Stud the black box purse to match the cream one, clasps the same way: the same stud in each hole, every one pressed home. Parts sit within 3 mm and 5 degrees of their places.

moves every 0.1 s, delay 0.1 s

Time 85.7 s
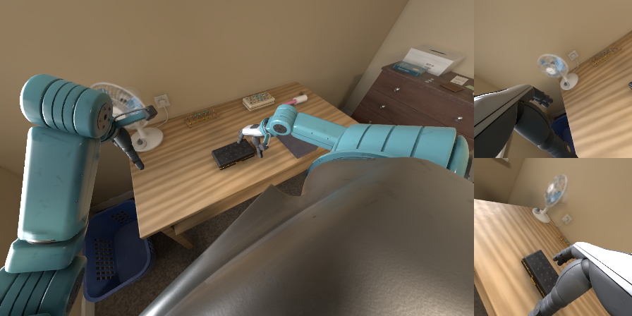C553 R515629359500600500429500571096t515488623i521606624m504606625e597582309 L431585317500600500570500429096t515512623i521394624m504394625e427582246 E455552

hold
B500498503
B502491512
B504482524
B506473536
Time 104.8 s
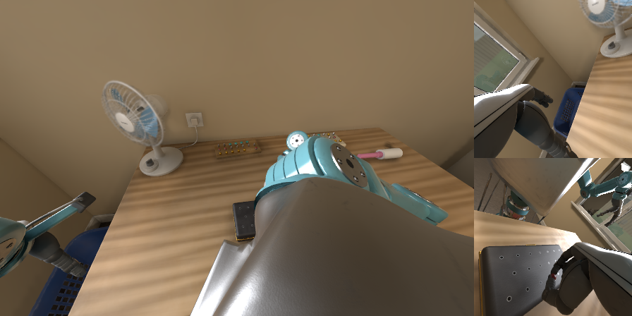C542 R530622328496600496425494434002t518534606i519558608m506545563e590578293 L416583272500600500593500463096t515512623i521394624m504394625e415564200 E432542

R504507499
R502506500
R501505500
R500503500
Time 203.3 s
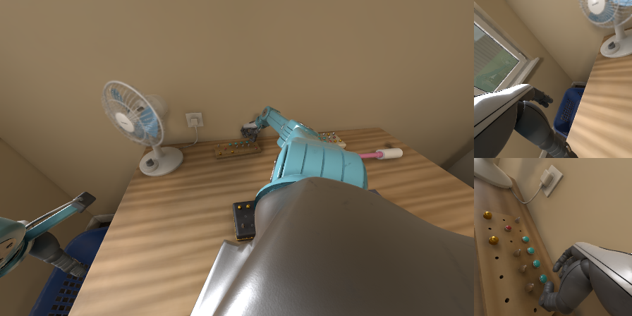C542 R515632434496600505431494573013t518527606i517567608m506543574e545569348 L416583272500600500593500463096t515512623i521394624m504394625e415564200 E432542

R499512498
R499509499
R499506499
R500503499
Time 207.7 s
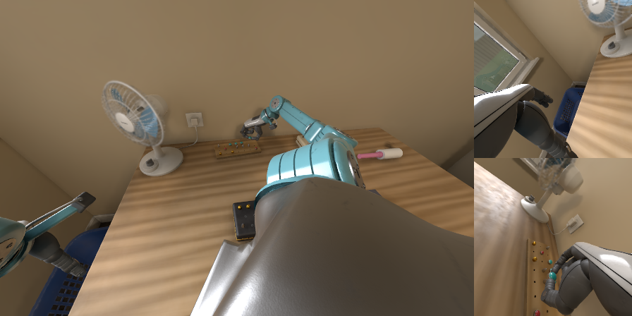C542 R516615409495600503407494535005t518532606i518560608m506544563e568569336 L416583272500600500593500463096t515512623i521394624m504394625e415564200 E432542

R503502453499479500500
R502501452499480500500e516505480
R503500452499480500500
R506500452499480500500
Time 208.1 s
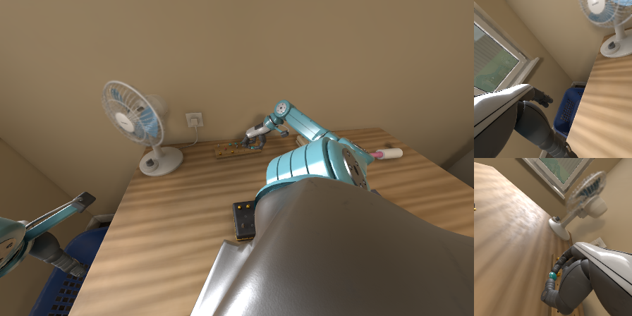C542 R517615390494600502400494507005t518532606i518560608m506544563e575573327 L416583272500600500593500463096t515512623i521394624m504394625e415564200 E432542

R507500453498479501500
R506501453498479501500
R505502453499480500500
R504503453499480500500
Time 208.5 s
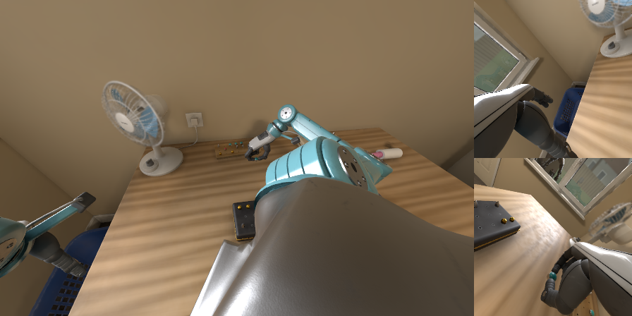C542 R520615370494600499403494478005t518532606i518560608m506544563e581574319 L416584272500600500593500463096t515512623i521394624m504394625e415565200 E432542

R503502453499480500500e510499483
R503501453499479500500e510497484
R505500453499479501500
R508500453499480501500
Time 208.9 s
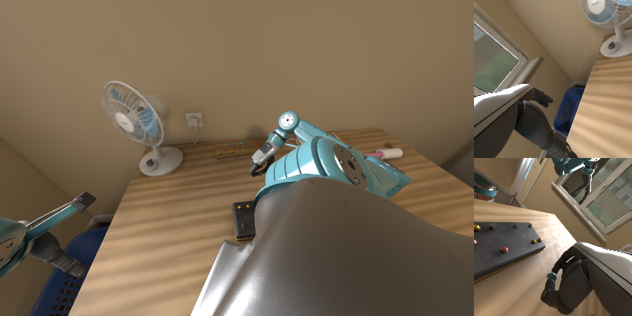C542 R522615350496600498413495451005t518532606i518560608m506544563e586574311 L416584272500600500593500463096t515512623i521394624m504394625e415565200 E432542

R508501453499480500500
R505502453499480500500
R503504455499480500500
R502508459499480500500
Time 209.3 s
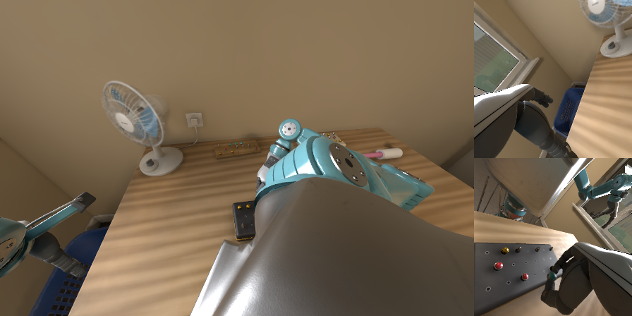C542 R525615331496600497431495428005t518532606i518560608m506544563e590573303 L416584272500600500593500463096t515512623i521394624m504394625e415565200 E432542

R502510465499480500500
R502511470499480501500
R501511476499482501500
R500509482499486500500
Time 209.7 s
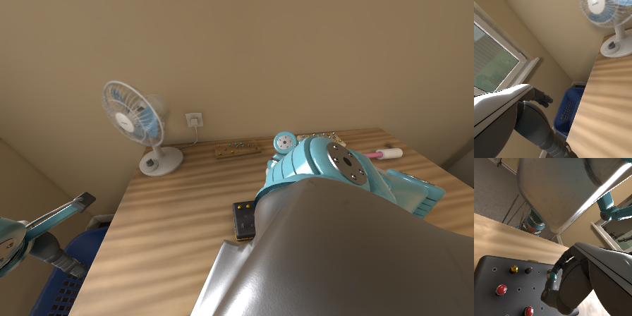C542 R526619315497600495455495411005t518532606i518560608m506544563e591573299 L416584272500600500593500463096t515512623i521394624m504394625e415565200 E432542

R500506489499491500500
hold
hold
hold
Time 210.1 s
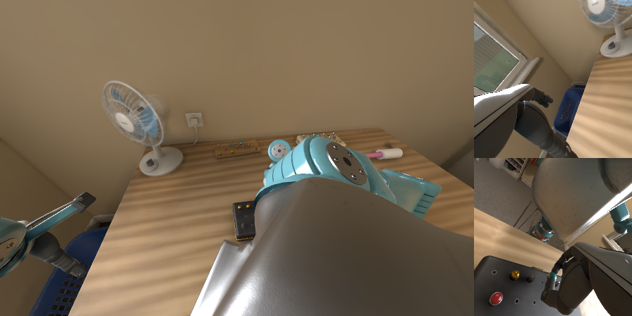C542 R526622310498600494468494405005t518532606i518560608m506544563e591573300 L416584272500600500593500463096t515512623i521394624m504394625e415564200 E432542

hold
hold
hold
R499500501
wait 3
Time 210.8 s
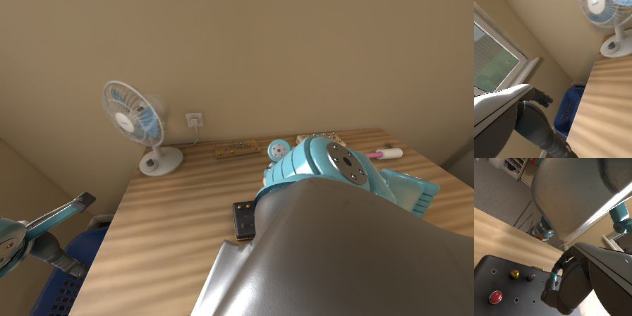C542 R526621310498600494468493406005t518532606i518560608m506544563e590573301 L416584272500600500593500463096t515512623i521394624m504394625e415565200 E432542

R501503498
R501507497
R501508498
R500507500
R500505501
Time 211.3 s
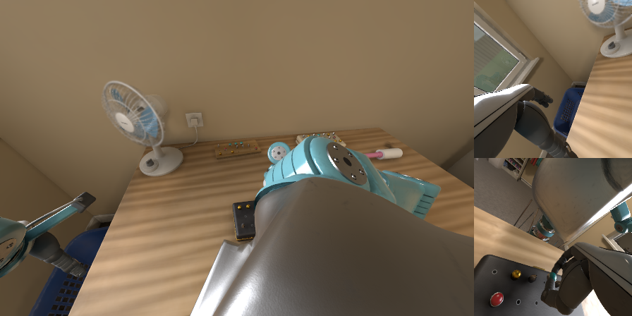C542 R526624310498600494468493406005t518532606i518560608m506544563e590573300 L416584272500600500593500463096t515512623i521394624m504394625e415565200 E432542

R500504501
hold
hold
hold
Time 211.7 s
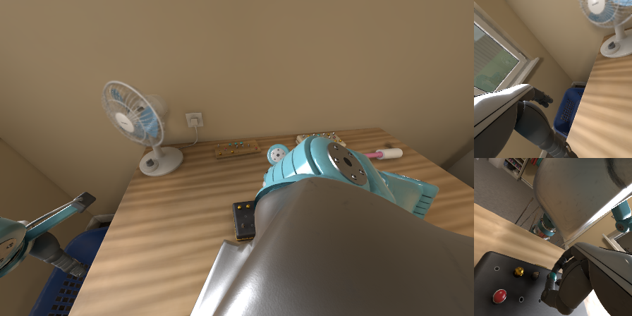C542 R526625310498600494468493406005t518532606i518560608m506544563e590574300 L416584272500600500593500463096t515512623i521394624m504394625e415565200 E432542

R501501500
R501502500
R500504500t498503498m500501500
R500504500
R500503501
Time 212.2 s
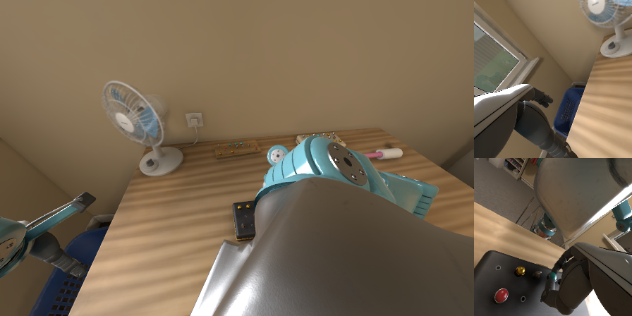C542 R527627310498600494468493406005t517532606i518560608m506545563e590574300 L416584272500600500593500463096t515512623i521394624m504394625e415565200 E432542

hold
R500500500
hold
hold
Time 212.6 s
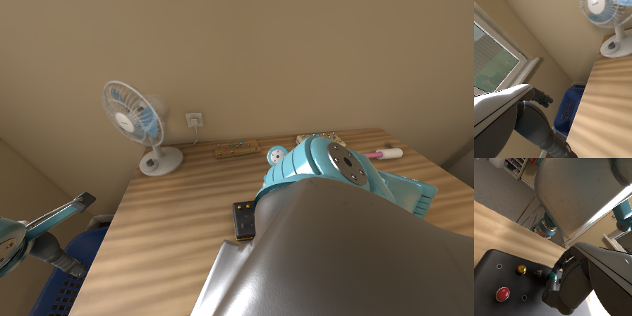C542 R527627310498600494468493406005t517532606i518560608m506545563e590574300 L416584272500600500593500463096t515512623i521394624m504394625e415565200 E432542

R500503500
R500506499
R500505499
hold
